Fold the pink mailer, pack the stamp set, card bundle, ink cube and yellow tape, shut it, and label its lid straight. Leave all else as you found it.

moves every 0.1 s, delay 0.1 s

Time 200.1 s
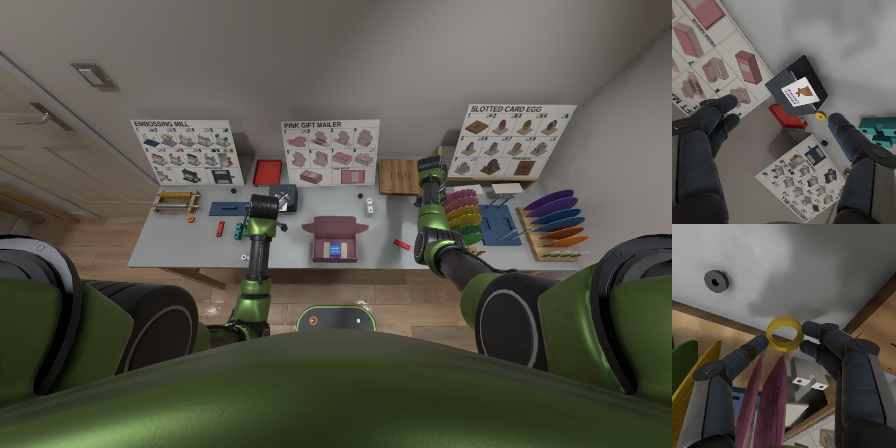C564 R598711368512599509452498588034t500474645i512527646m488524647e566637297 L444685355510571569436558450100t500559645i512442647m488442647e445653241 E500564

hold
hold
R495488504503498499500
R488478508506495499500
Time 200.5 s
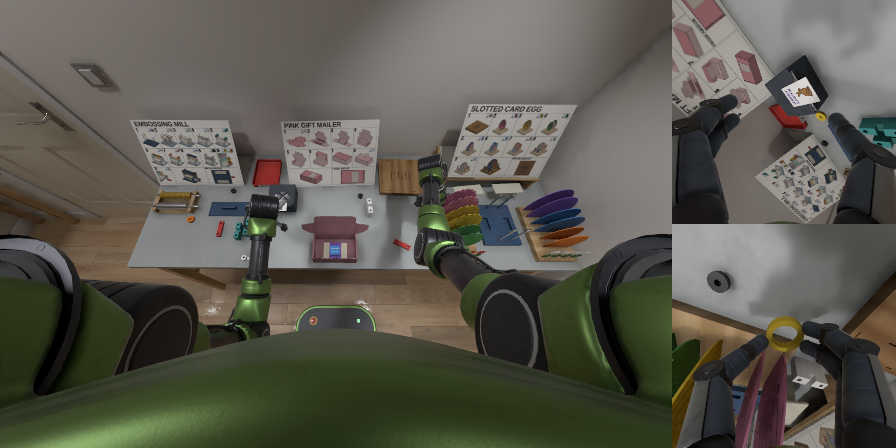C564 R598710368512599508452498588034t500474645i512527646m488524647e566637296 L444685355510571569436558450100t500559645i512442647m488442647e445653241 E500564

R476471507509489499500
R466472501510483500500t500505499i500495499
R457481489509477502500
R452492480507473503500
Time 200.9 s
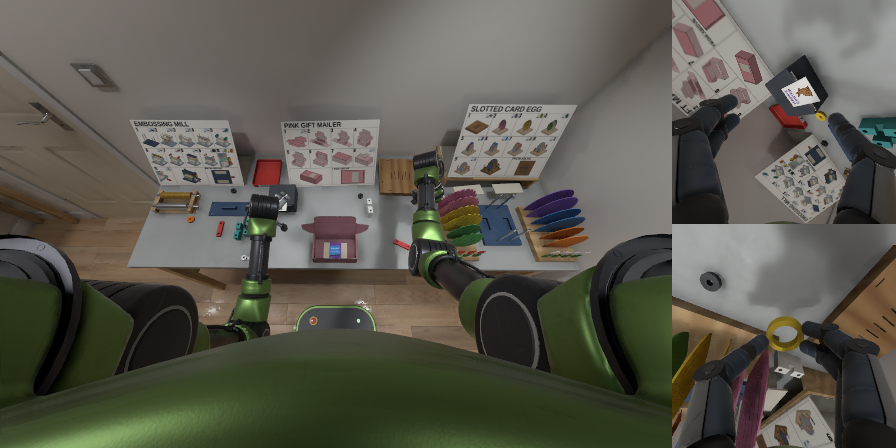C564 R591702370511598519441491580034t500474645i512527646m488524647e563641290 L444685355510571569436558450100t500559645i512442647m488442647e445653241 E500564

R452499470504471503500
R454502465502470502500
R457502461501470502500
R459502459501470502500
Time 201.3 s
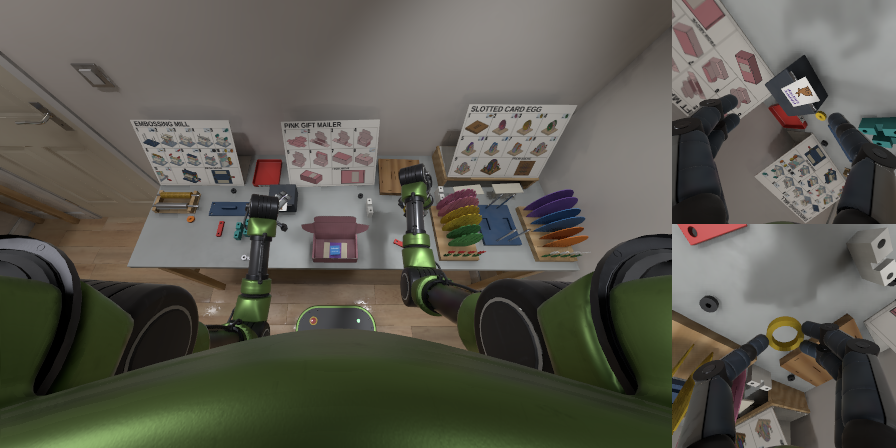C564 R575701361500597525419486556034t500474645i512527646m488524647e557648273 L444685355510571569436558450100t500559645i512442647m488442647e445653241 E500564

R460499457501471501500
R461497454500471500500
R461494453500471499500
R461493452499471499500
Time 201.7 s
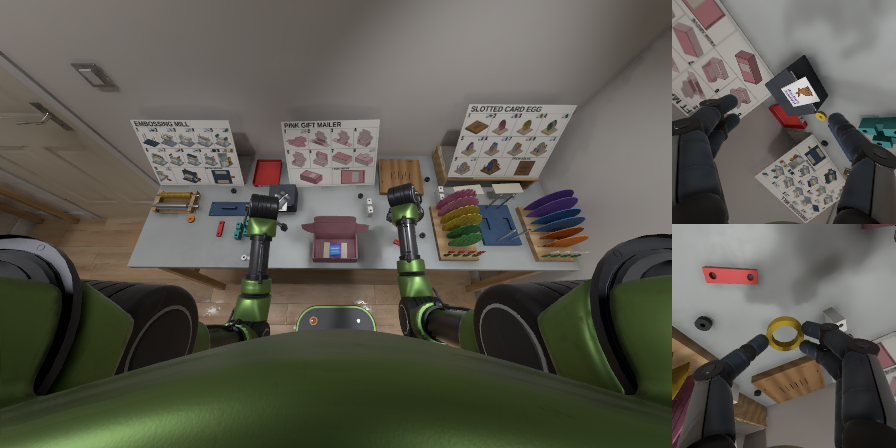C564 R562701348491597524405485527034t500474645i512527646m488524646e555652255 L444685356510571569436558450100t500559645i512442647m488442647e445653241 E500564

R460492454499471499500
R457493456498471498500
R451495462498473498500
R445497469497476497500
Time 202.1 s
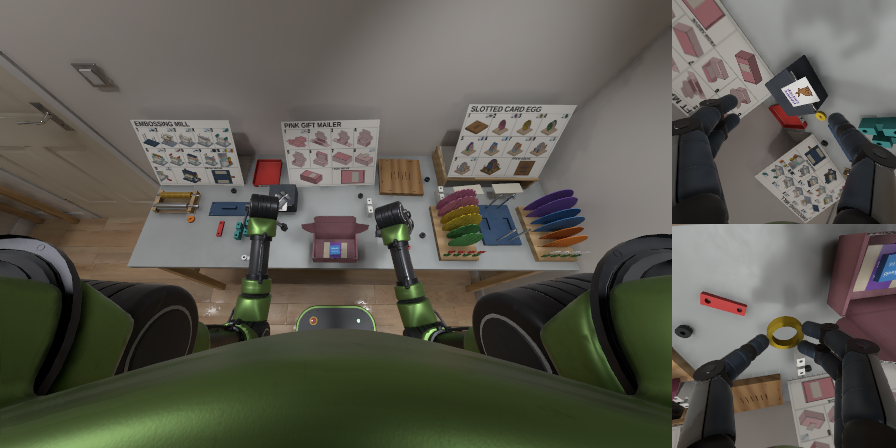C564 R548698333487597519401487494033t500475645i512527647m488522646e557653239 L444685356510571569436558450100t500559645i512442647m488442647e445653242 E500564

R439499478497481497500
R435501485498486497500i500494499m500500501
R432504489498490497500
R432507489498492497500
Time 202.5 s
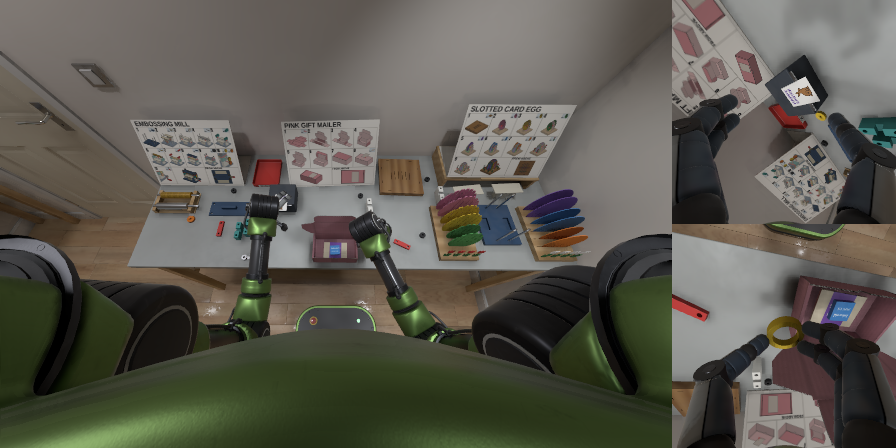C564 R528698326487598514404491474032t500475645i512528647m488522646e559653237 L444685356510571569436558450100t500559645i512442647m488442647e445653242 E500564

R432510489499495496500t500505499i500492498m500499500
R434513491500497496500
R445517497501500496500
R459521504501503497500
